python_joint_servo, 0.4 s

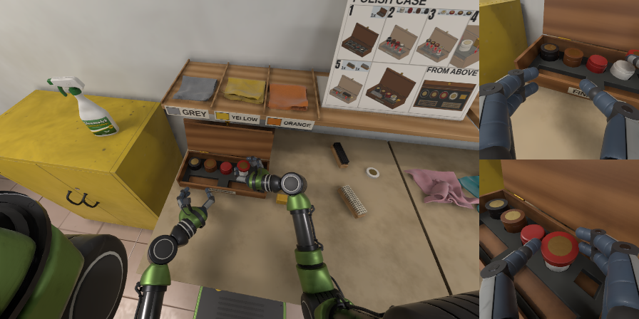R joints -16 -1 113 58 -77 39, 545 58 893, 73 55 -39, 65 -75 16, 48, tips 0 -33 146, 12 30 146, -12 33 147. L joints 9 -46 138 65 -41 33, 403 214 890, 92 21 -33, 22 -98 1, 56, tips 0 37 145, 12 -36 147, -12 -36 147. Torso joints 534. Base. Camera 104 11 1531, 59 9 -80, 14 -99 0
right.servo_j([-0.286, -0.024, 1.975, 1.007, -1.352, 0.682])
right.gripper.move(0.048)
right.move_thumb(0.000, -0.033, 0.146)
right.move_index(0.012, 0.030, 0.146)
right.move_middle(-0.012, 0.033, 0.147)
left.servo_j([0.155, -0.798, 2.407, 1.137, -0.714, 0.584])
left.gripper.move(0.056)
left.move_thumb(0.000, 0.037, 0.145)
left.move_index(0.012, -0.036, 0.147)
left.move_middle(-0.012, -0.036, 0.147)
torso.move(0.534)
base.move(0.000, 0.000, 0.000)

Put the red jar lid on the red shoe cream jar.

right.servo_j([-0.393, 0.063, 1.852, 1.000, -1.301, 0.671])
right.gripper.move(0.045)
right.move_thumb(0.000, -0.031, 0.146)
right.move_middle(-0.012, 0.030, 0.146)
left.move_index(0.012, -0.035, 0.146)
left.move_middle(-0.012, -0.037, 0.146)
